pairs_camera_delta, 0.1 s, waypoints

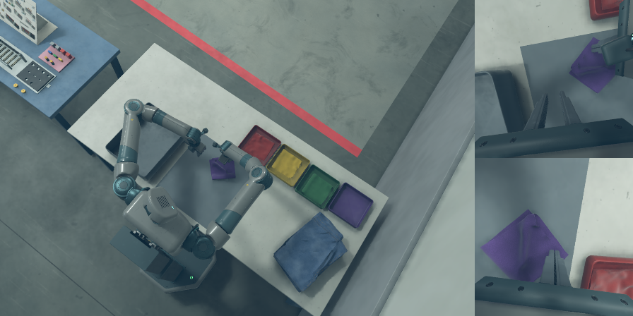R -53 13 2292, 2 27 96, 61 -77 20, 2. L -248 -32 2191, -5 34 94, 79 58 -17, 30. Base. Camera 2976, 5 -34 -94

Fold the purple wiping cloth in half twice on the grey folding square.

R: position x=+0 y=+0 z=+0 rotation rx=-0.4 ry=-0.3 rz=+0.2 grip=+1 | L: position x=+0 y=-1 z=+0 | base forward=+0 left=+0 turn_left=+0.0
